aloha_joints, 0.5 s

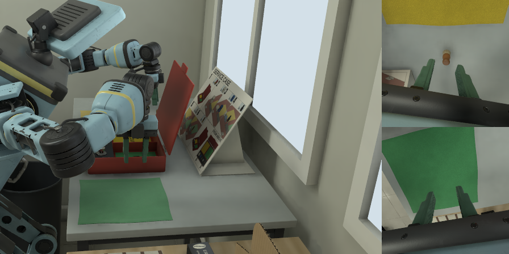R joints 136 66 -84 124 -74 102 -30, 408 -299 971, 0 0 -100, 100 0 0, 39. L joints 115 59 -69 97 85 -98 23, 556 357 926, 13 -4 -99, 24 97 0, 40. Torso joints 333. Base. Camera 275 -1501 1533, 22 91 -36, 98 -20 7
[2.009, 1.021, -1.202, 1.693, 1.485, -1.710, 0.401, 0.36, 2.381, 1.149, -1.475, 2.167, -1.300, 1.782, -0.522, 0.36, 0.333, 0.000, 0.000, 0.000]

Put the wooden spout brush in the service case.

[2.004, 1.006, -1.209, 1.666, 1.463, -1.704, 0.404, 0.36, 2.381, 1.149, -1.475, 2.167, -1.299, 1.781, -0.523, 0.36, 0.333, 0.000, 0.000, 0.000]
